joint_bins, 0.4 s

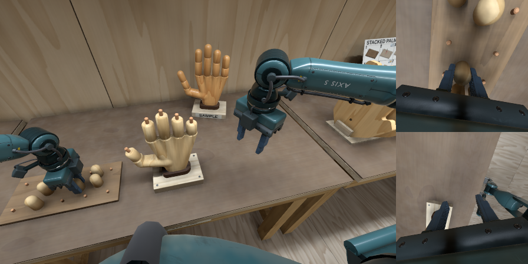R joints 91 59 -89 118 -89 91 -57, 399 -240 201, 0 0 -100, -91 -42 0, 56. L joints 92 45 -122 86 -86 59 129, 492 291 33, 0 0 -100, 100 -1 0, 29. Torso joints 474. Base. Camera 109 -20 557, 70 -17 -69, -24 -97 0

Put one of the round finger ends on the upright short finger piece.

129 128 129 128 129 129 128 129 149 129 124 141 136 139 135 3 126 128 128 128
